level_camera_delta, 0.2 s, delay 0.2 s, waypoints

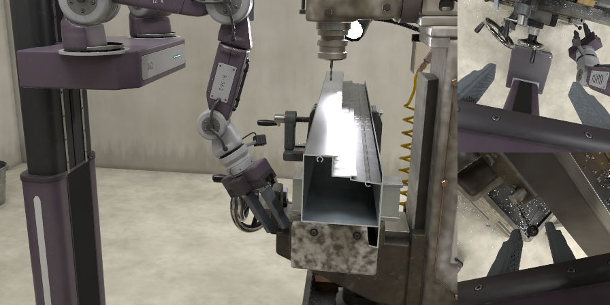R 101 484 1127, 52 85 -11, 65 -47 -60, 36. L 36 48 1331, 0 100 0, -20 0 -98, 110. Camera 1326, 0 27 96, 100 1 0

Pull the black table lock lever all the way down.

R509512499498497497500 L500500500
